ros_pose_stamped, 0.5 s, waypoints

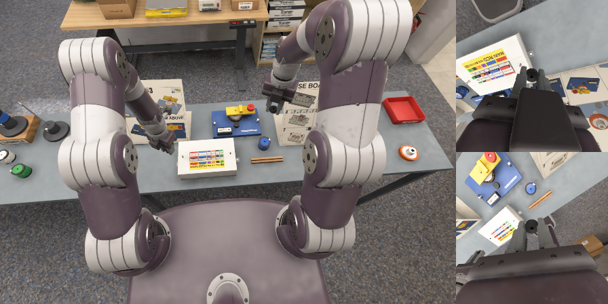R 459 -198 330, 0 0 -100, -45 -89 0, 25. L 419 199 168, 0 0 -100, 50 87 0, 23. Base. Camera 6 -4 906, 46 -4 -89, -8 -100 0
right_pose: {position: {x: 0.4592, y: -0.1981, z: 0.3304}, orientation: {x: 0.973, y: -0.230, z: 0.000, w: 0.001}}
right_gripper: {position: 0.0249}
left_pose: {position: {x: 0.4194, y: 0.1995, z: 0.1677}, orientation: {x: -0.257, y: -0.966, z: 0.001, w: 0.001}}
left_gripper: {position: 0.0233}
base: {forward: 0.0000, left: 0.0000, turn_left: 0.000}

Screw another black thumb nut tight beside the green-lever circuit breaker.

right_pose: {position: {x: 0.4488, y: -0.1620, z: 0.2868}, orientation: {x: 0.984, y: -0.177, z: -0.002, w: 0.002}}
right_gripper: {position: 0.0000}
left_pose: {position: {x: 0.4197, y: 0.1744, z: 0.1457}, orientation: {x: -0.242, y: -0.970, z: 0.001, w: 0.002}}
left_gripper: {position: 0.0009}
